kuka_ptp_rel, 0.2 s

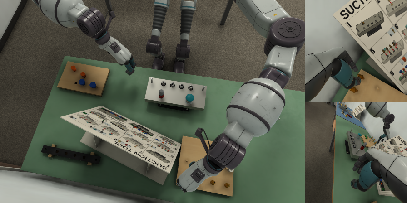R joints 123 68 -80 132 89 -59 8, 576 -148 900, 0 0 -100, 53 85 0, 32, tips 21 32 153, 34 84 155, 9 85 154. L joints -44 147 75 61 107 -48 -9, 1011 203 889, 0 0 -100, -84 55 0, 10, tips 21 -36 153, 23 -79 155, 8 -54 93. Torso joints 276. Base. Camera 1052 104 1772, -35 -10 -93, -19 98 -3

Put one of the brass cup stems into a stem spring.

R: PTP_REL {A1 0.01, A2 0.06, A3 0.02, A4 0.03, A5 0.03, A6 0.02, A7 -0.03}
R: GRIP(32.4)
L: PTP_REL {A1 -0.64, A2 -0.01, A3 -0.34, A4 0.28, A5 -0.28, A6 0.95, A7 0.20}
L: GRIP(10.7)
